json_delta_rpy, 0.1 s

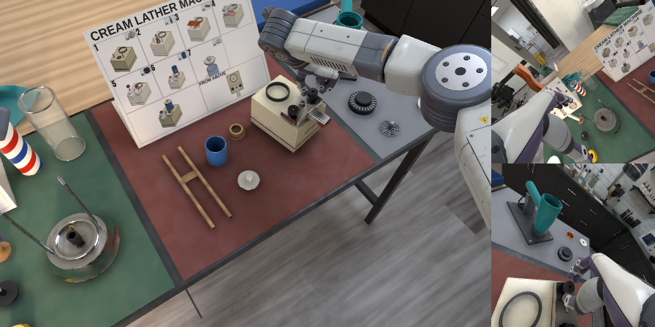R 670 -393 144, 0 0 -100, -22 -97 0, 28, tips 15 25 124, 24 69 126, 6 69 125, -10 41 60, -22 40 55. L 564 233 409, 0 0 -100, -100 0 0, 96, tips 15 12 123, 21 -106 124, 4 -106 125, -13 -107 122, -28 -104 102. Camera 227 82 794, 45 -29 -84, -54 -84 0

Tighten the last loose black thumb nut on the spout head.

{"right": {"position": {"x": -0.4, "y": 1.0, "z": 0.6}, "rotation": {"roll": 0.4, "pitch": -0.3, "yaw": 4.2}, "grip": 0.28, "middle": {"middle_x": 0.0, "middle_y": -0.3, "middle_z": -1.0}, "ring": {"ring_x": 0.0, "ring_y": 1.2, "ring_z": 0.8}, "little": {"little_x": 0.2, "little_y": -0.5, "little_z": 1.2}}}
